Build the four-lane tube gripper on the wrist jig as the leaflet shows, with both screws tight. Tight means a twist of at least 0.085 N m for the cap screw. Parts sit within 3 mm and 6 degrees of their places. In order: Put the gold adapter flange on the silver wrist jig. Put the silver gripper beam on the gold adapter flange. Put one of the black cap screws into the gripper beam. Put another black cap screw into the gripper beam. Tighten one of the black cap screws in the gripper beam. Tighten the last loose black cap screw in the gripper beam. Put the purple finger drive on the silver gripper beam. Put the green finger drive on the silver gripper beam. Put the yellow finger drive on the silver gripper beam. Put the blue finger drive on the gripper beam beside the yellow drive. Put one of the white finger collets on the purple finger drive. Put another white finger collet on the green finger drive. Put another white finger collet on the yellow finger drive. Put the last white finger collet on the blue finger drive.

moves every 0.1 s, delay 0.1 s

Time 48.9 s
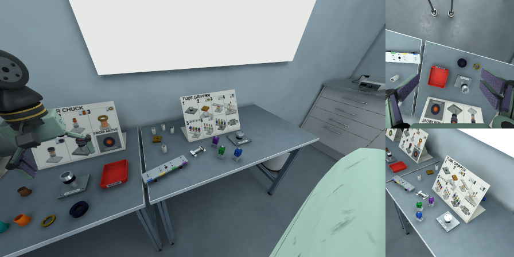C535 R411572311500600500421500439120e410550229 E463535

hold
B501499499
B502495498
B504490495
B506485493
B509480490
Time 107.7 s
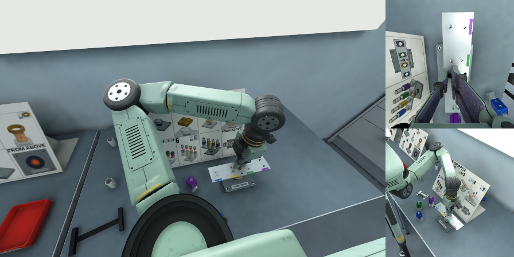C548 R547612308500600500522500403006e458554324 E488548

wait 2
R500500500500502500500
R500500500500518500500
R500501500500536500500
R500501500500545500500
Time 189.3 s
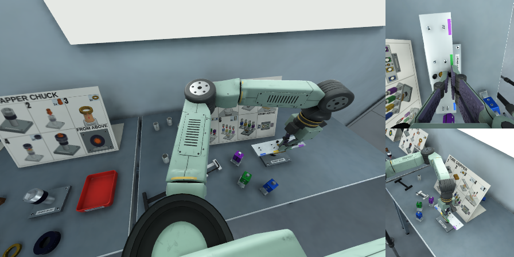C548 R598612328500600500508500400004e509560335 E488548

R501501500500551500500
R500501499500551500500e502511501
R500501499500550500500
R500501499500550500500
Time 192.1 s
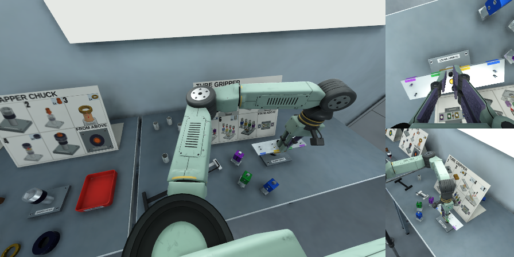C548 R599611328500600500400500492014e510565336 E488548

R500501500500448500500
R500501501500449500500
R499501501500450500500
R499501501500448500500
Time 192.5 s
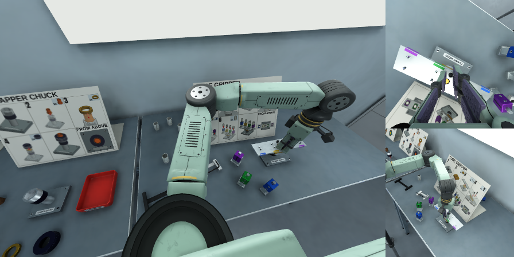C548 R599612328500600500432500427014e510563336 E488548

R499501500500448500500
R499501500500449500500
R499501500500449500500e498495500
R499501500500450500500
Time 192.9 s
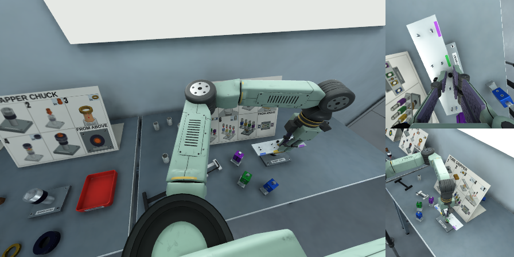C548 R598612328500600500501500400014e509560335 E488548

R499501500500449500500
R499501500500449500500
R500501500500448500500
R500501500500448500500
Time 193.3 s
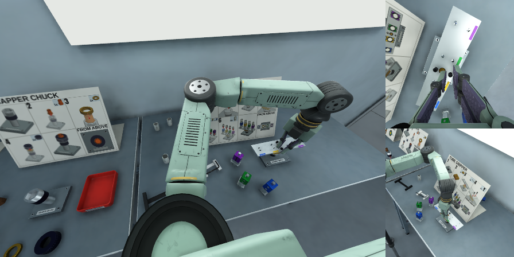C548 R598613328500600500568500426014e508558335 E488548

R500501499500449500500
R500501499500448500500
R500501500500449500500
R500501499500450500500e500493497
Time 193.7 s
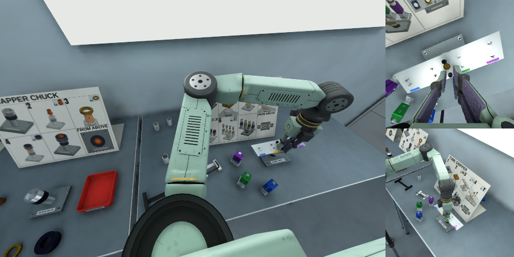C548 R598613328500600500600500494014e508553334 E488548

R500501500500460500500
R500501500500480500500
hold
hold
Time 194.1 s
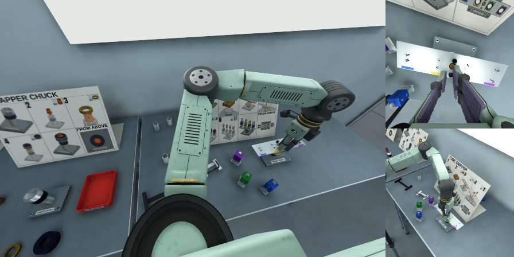C548 R598612328500600500588500547014e508549333 E488548

R501501500500501500493
R501502500
hold
hold
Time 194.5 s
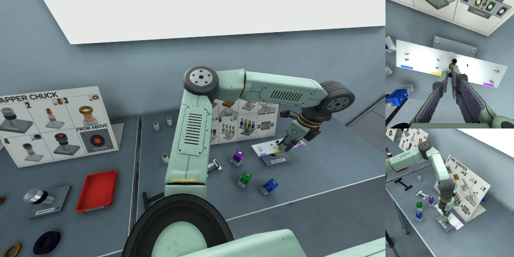C548 R598612328500600500588500547007e508549333 E488548

hold
R500501500500500500497
hold
hold
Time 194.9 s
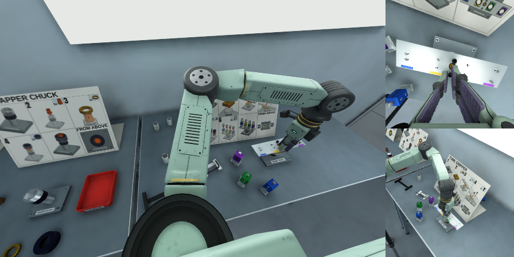C548 R598612328500600500588500547007e508549333 E488548

R500501500500518500500
R500501500500536500500
R500501501500543500500
R500501501500543500500
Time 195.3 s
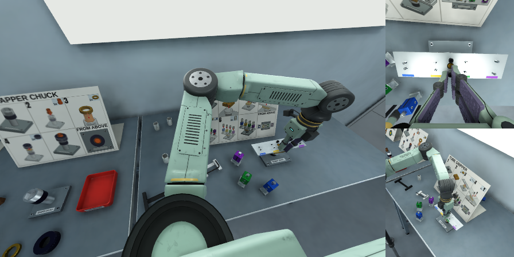C548 R598612328500600500600500509005e508552334 E488548

R500502501500543500500
R500502501500543500500
R501502501500544500500
R501502501500542500500
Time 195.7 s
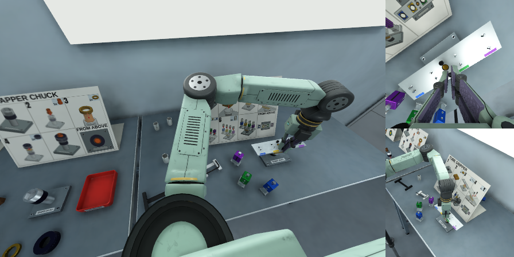C548 R598612328500600500590500457005e508554334 E488548

R500500500500484500500
hold
hold
hold
